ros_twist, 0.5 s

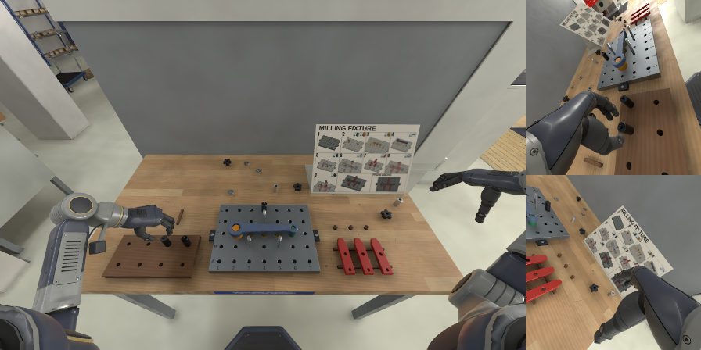R 430 -540 1094, 0 0 -100, 90 43 0, 96, tips 15 -12 123, 21 106 124, 4 106 125, -13 107 122, -28 104 102. L 412 335 944, 0 0 -100, -50 87 0, 34, tips 15 -22 124, 24 -71 125, 6 -72 125, -10 -40 66, -21 -39 60. Base. Head 0 46. Camera 114 -1 1531, 70 0 -72, 0 -100 0

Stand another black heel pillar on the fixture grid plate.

right_twist: {linear: {x: 0.000, y: 0.000, z: 0.000}, angular: {x: 0.00, y: 0.00, z: 0.00}}
right_gripper: {position: 0.096}
right_thumb: {thumb_x: 0.000, thumb_y: 0.000, thumb_z: 0.000}
right_index: {index_x: 0.000, index_y: 0.000, index_z: 0.000}
right_middle: {middle_x: 0.000, middle_y: 0.000, middle_z: 0.000}
right_ring: {ring_x: 0.000, ring_y: 0.000, ring_z: 0.000}
right_little: {little_x: 0.000, little_y: 0.000, little_z: 0.000}
left_twist: {linear: {x: 0.002, y: -0.002, z: -0.056}, angular: {x: 0.00, y: 0.00, z: 0.00}}
left_gripper: {position: 0.034}
left_thumb: {thumb_x: 0.000, thumb_y: 0.000, thumb_z: 0.000}
left_index: {index_x: 0.000, index_y: 0.000, index_z: 0.000}
left_middle: {middle_x: 0.000, middle_y: 0.000, middle_z: 0.000}
left_ring: {ring_x: 0.000, ring_y: 0.000, ring_z: 0.000}
left_little: {little_x: 0.000, little_y: 0.000, little_z: 0.000}
cmd_vel: {linear: {x: 0.000, y: 0.000}, angular: {z: 0.000}}
head: {pan: 0.00, tilt: 0.00}
